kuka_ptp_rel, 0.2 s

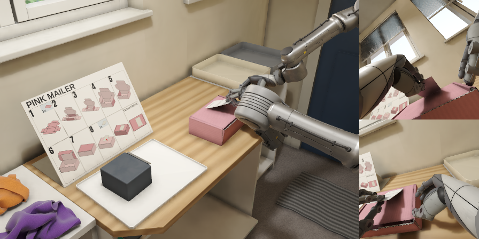R joints 123 64 -128 111 -150 20 -15, 679 -147 890, 25 73 -64, 94 -34 -1, 33, tips 15 26 134, 26 76 136, 7 76 135, -11 43 71. L joints 104 32 -120 113 -6 -99 139, 691 -34 927, 89 -10 -44, -44 -2 -90, 0, tips 17 -40 134, 26 -53 135, 7 -53 134, -11 -45 62. Torso joints 506. Base. Camera 169 1100 1591, 48 -71 -52, -83 -56 0

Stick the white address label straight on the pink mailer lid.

R: GRIP(37.9)
L: PTP_REL {A1 -0.81, A2 -0.37, A3 -0.17, A4 0.00, A5 -0.60, A6 -0.72, A7 0.07}
L: SET_thumb({thumb_x 0.0, thumb_y -0.1, thumb_z -0.9})
